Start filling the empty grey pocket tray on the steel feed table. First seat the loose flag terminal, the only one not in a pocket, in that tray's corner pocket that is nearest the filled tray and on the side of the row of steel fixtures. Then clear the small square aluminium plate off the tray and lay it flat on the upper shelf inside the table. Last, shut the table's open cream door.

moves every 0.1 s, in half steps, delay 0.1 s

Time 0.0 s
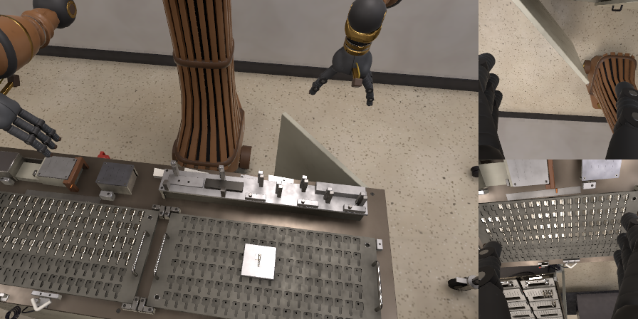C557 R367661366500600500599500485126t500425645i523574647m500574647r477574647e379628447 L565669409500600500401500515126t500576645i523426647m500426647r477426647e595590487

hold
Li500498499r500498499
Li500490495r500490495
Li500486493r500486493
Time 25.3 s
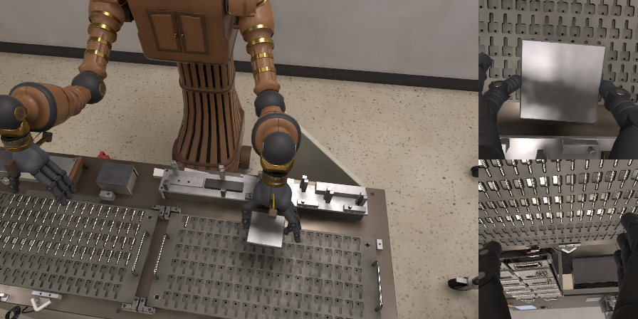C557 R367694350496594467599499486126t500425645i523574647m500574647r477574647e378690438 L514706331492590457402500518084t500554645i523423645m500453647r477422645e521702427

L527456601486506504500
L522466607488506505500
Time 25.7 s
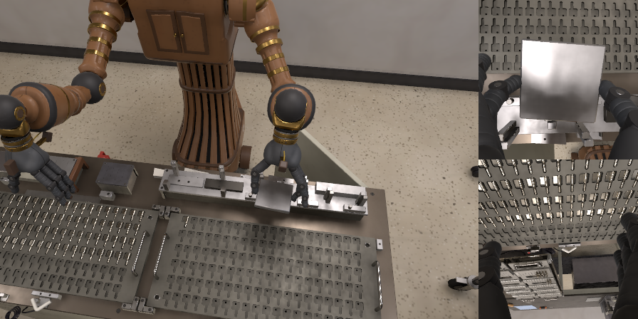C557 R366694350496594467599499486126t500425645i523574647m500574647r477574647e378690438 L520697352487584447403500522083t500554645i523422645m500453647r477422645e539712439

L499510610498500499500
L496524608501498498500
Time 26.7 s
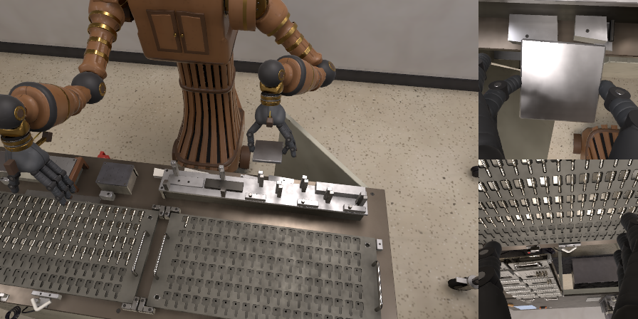C557 R366694350496594467599499486126t500425645i523574647m500574647r477574647e378690438 L518723401500586449401509514083t500554645i523422645m500453647r477422645e569720482

L501602531502490492500
L501604522502488492500
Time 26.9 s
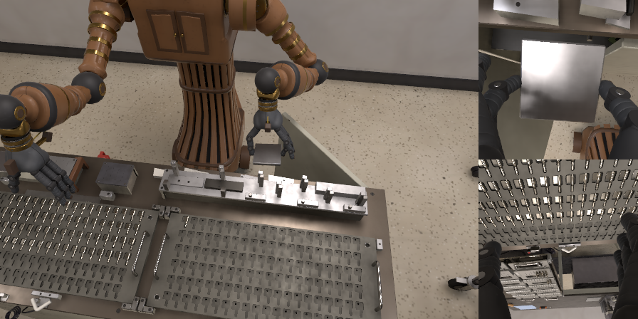C557 R366694350496594467599499486126t500425645i523574647m500574647r477574647e378690438 L519734405504587450401511511083t500554645i523422645m500453647r477422645e564727491

L500606512502488492500
L500606504501488491500
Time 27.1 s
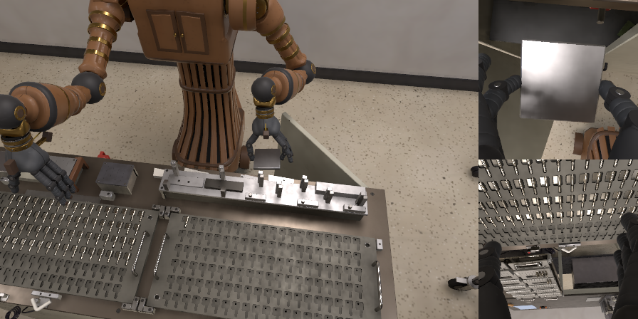C557 R366694350496594467599499486126t500425645i523574647m500574647r477574647e378690438 L519746407508587451401513507083t500554645i523422645m500453647r477422645e554735500

L500606496498488492500
L503606488498490492500
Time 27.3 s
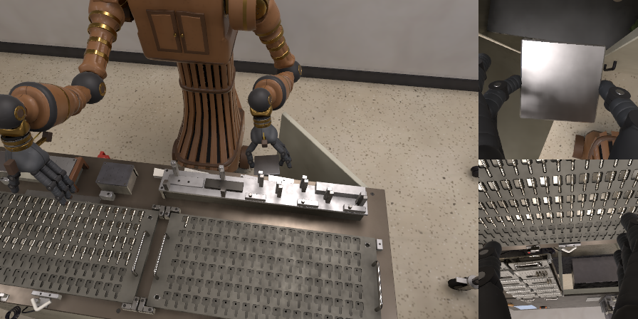C557 R366694350496594467599499486126t500425645i523574647m500574647r477574647e379690438 L519758408513587452401516502083t500554645i523422645m500453647r477422645e542742508

L503606479499490490500
L503604471498490492500
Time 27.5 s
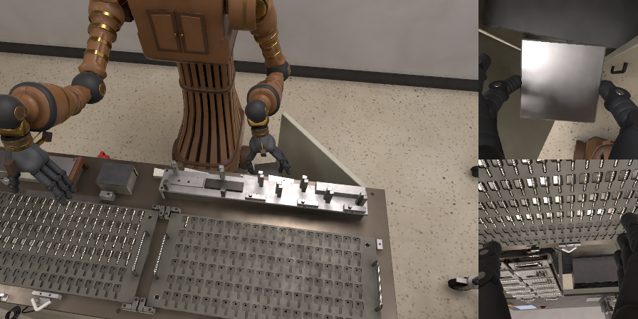C557 R366694350496594467599499486126t500425645i523574647m500574647r477574647e379690438 L520770407518586452402519498083t500554645i523422645m500453647r477422645e533745513

L503598463499492495500
L506594453499494497500
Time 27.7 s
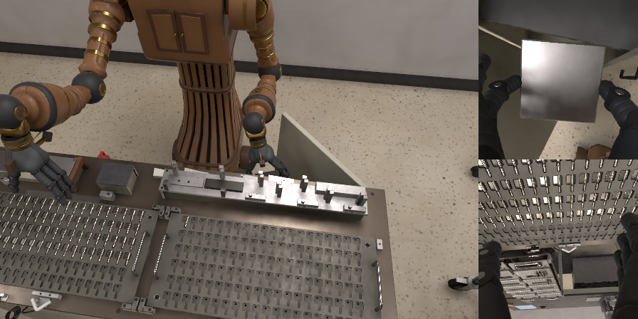C557 R366694350496594467599499486126t500425645i523574647m500574647r477574647e379690438 L520781404523585453403523494083t500554645i523422645m500453647r477422645e525746514

L508590442
L508584433
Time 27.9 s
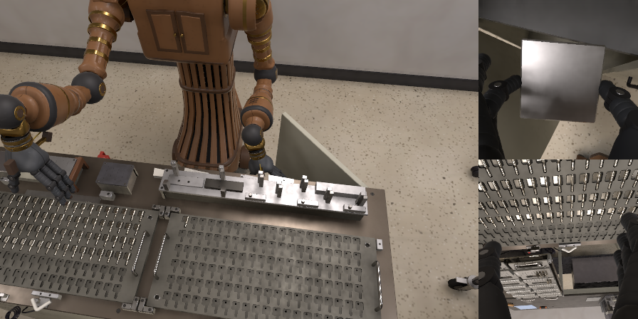C557 R366694350496594466599499486126t500425645i523574647m500574647r477574647e379690438 L521795398525585454403524492083t500554645i523422645m500453647r477422645e521748507

L504576424501502505500
L499568417503504511500
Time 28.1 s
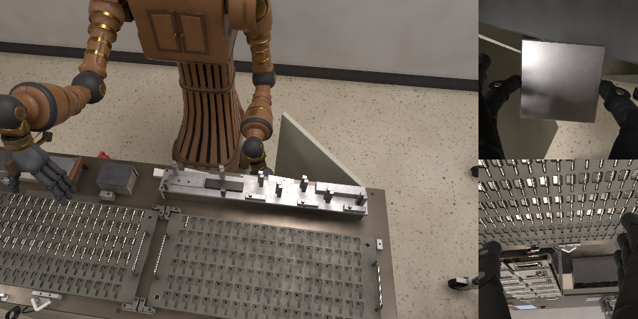C557 R366694350496594466599499486126t500425645i523574647m500574647r477574647e378690438 L522804390525585454403524492083t500554645i523422645m500453647r477422645e520748499

L498560411504508516500
L499552405507512525500
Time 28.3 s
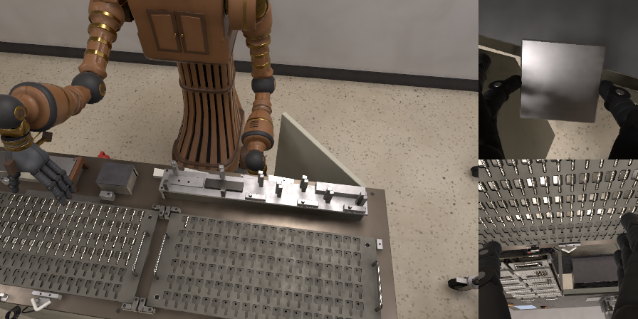C557 R366694350496594466599499486126t500425645i523574647m500574647r477574647e378690438 L521812381520587455402519494083t500554645i523422645m500453647r477422645e519746489

L500538408508514526500
L502522416509512521500
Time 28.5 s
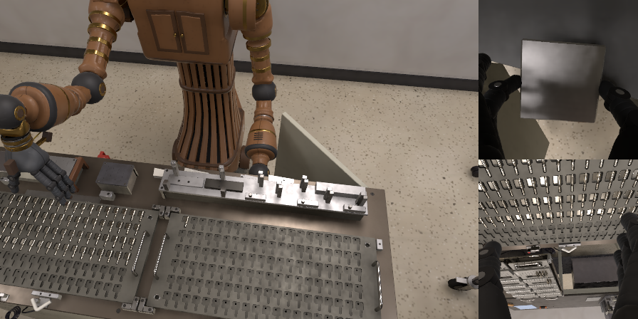C557 R366694350496594466599499486126t500425645i523574647m500574647r477574647e378690438 L521819371510590458401510500083t500554645i523422645m500453647r477422645e520743476

L499514437509508517500
L501512459508506509500
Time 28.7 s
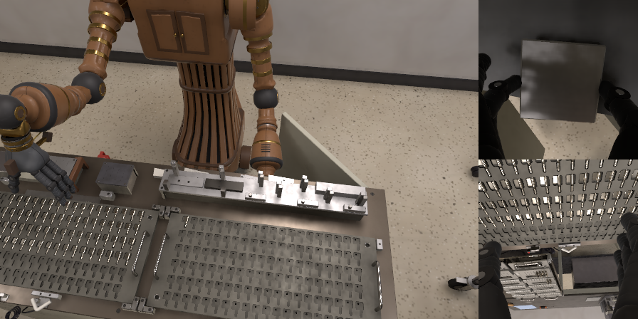C557 R367694350496594466599499486126t500425645i523574647m500574647r477574647e378690438 L520821365503592460400505504083t500554645i523422645m500453647r477422645e520741470

L500518479507502504500
L501518491505500503500
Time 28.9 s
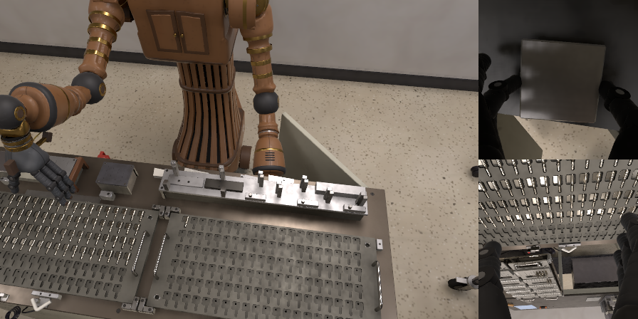C557 R366694350496594467599499486126t500425645i523574647m500574647r477574647e378690438 L520823361499593464400501506083t500554645i523422645m500453647r477422645e520737462

L501514498
Lm500537492
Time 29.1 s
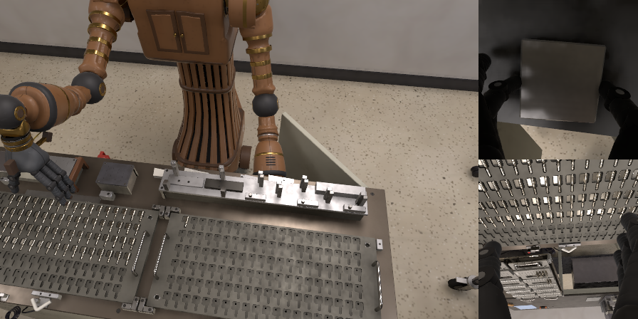C557 R366694350496594467599499486126t500425645i523574647m500574647r477574647e378690438 L520825360498594466400500506083t500554645i523422645m500453647r477421645e519735458

L502506501500500500500t500488500m500518498r500501500
Lt500501500m500500501
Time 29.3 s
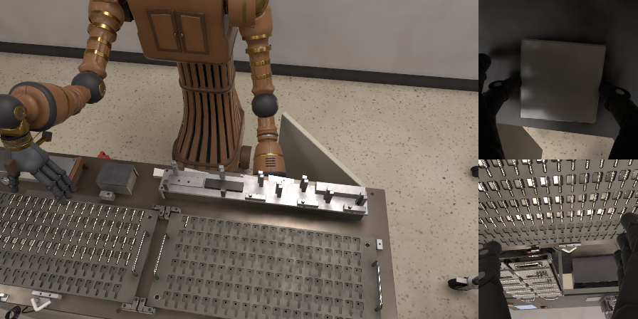C557 R366694350496594466599499486126t500425645i523574647m500574647r477574647e378690438 L520826359498594466400501506083t500554645i523422645m500453647r477420645e519734457

Lt500502500m500499500
Lt500503500m500498500
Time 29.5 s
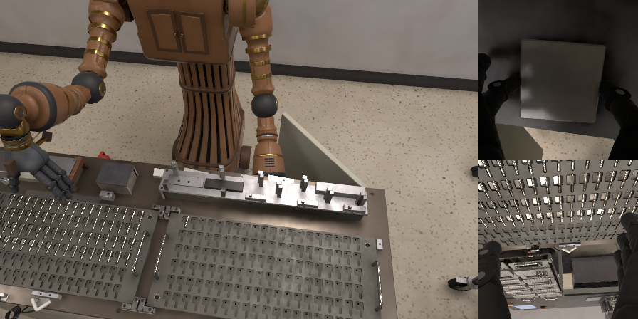C557 R366694350496594466599499486126t500425645i523574647m500574647r477574647e379690438 L520826359499594466400501506087t500555645i523422645m500451647r477420644e518734456

L501504503t500504501m500497500
Lt500511501i500492496m500487500r500493497
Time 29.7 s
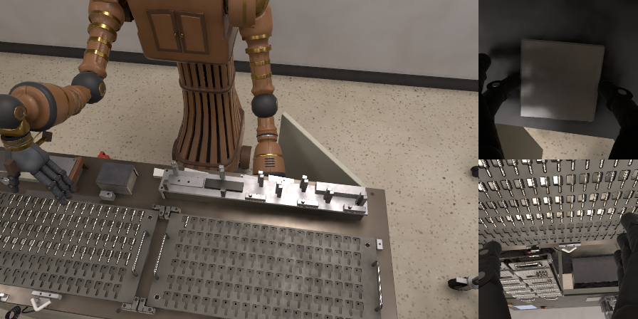C557 R366694350496594466599499486126t500425645i523574647m500574647r477574647e379690438 L520826359499594466400501506089t500556645i523422645m500450647r477420644e518734456

Lt500517500i500486492m500478499r500490495
Lt500517499i500486492m500481499r500480487
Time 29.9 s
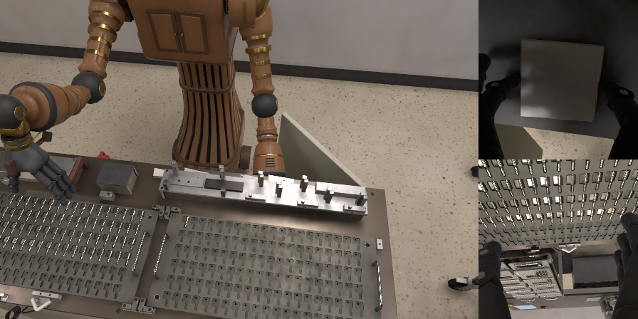C557 R366694350496594467599499486126t500425645i523574647m500574647r477574647e379690438 L520826359499594466400501506102t500562646i523419643m500442647r477417643e518734457

Lt500513498i500487492m500488499r500482487
Lt500509497i500490493r500486489
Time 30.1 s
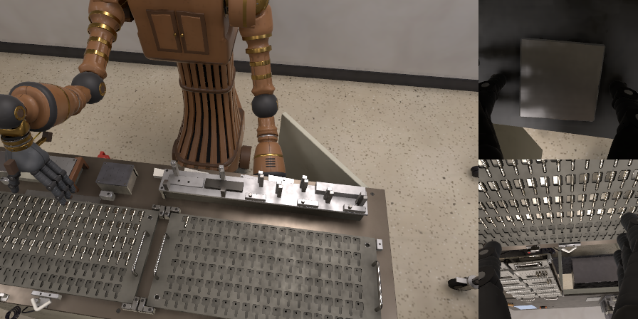C557 R366694350496594467599499486126t500425645i523574647m500574647r477574647e379690438 L520827360498594466400500506126t500574645i523410638m500429647r477406636e519734457

L500498500t500504498i500491494r500495495
Lt500499500i500493495r500499499
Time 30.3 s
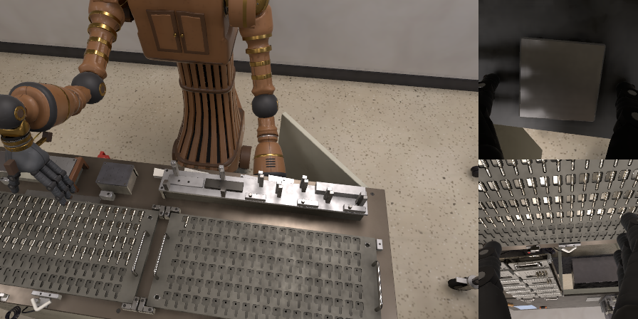C557 R366694350496594467599499486126t500425645i523574647m500574647r477574647e379690438 L520827360498594466400500506126t500578644i523403634m500426646r477398629e519734457

hold
Lt500497501
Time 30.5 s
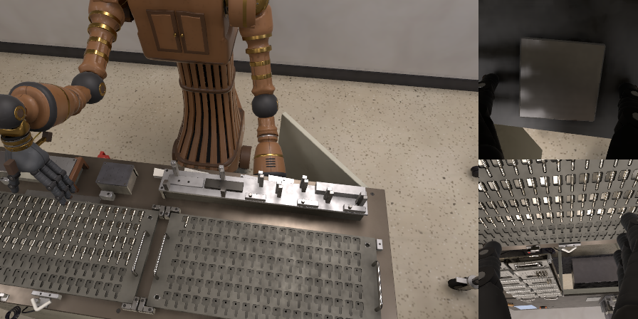C557 R366694350496594467599499486126t500425645i523574647m500574647r477574647e379690438 L520827360498594466400500506126t500578644i523398630m500426646r477398629e519734457

Li500499499
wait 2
L500486504
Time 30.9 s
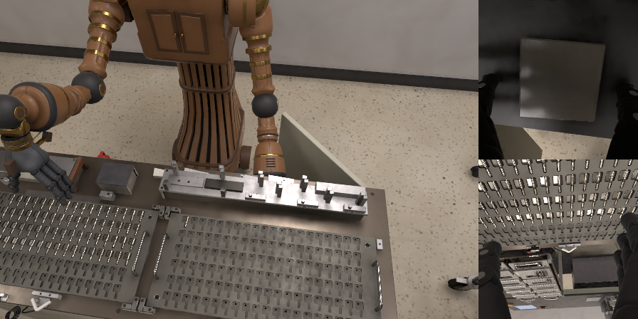C557 R366694350496594467599499486126t500425645i523574647m500574647r477574647e379690438 L520827359498594466400500506126t500575645i523399631m500426646r477397629e519734457

L501466514498500499500
L504462537495502493500
